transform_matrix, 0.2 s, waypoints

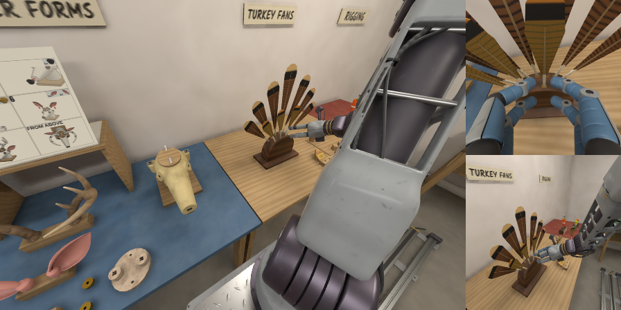R 675 -432 191, 84 10 -53, -1 -98 -19, 23, tips 18 -19 147, 18 19 147, -18 20 147, -18 -20 146. Base. Camera 276 147 590, 65 -38 -65, -51 -86 0
matrix: 0.540 -0.009 0.841 0.675 -0.166 -0.981 0.096 -0.432 0.825 -0.192 -0.532 0.191; gripper: 0.023; thumb: 0.018 -0.019 0.147; index: 0.018 0.019 0.147; middle: -0.018 0.020 0.147; ring: -0.018 -0.020 0.146
base: 0.000 0.000 0.000

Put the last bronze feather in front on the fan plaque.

matrix: 0.549 -0.009 0.836 0.652 -0.160 -0.983 0.094 -0.451 0.820 -0.186 -0.541 0.194; gripper: 0.047; thumb: 0.018 -0.033 0.147; index: 0.018 0.033 0.147; middle: -0.018 0.033 0.147; ring: -0.018 -0.034 0.146
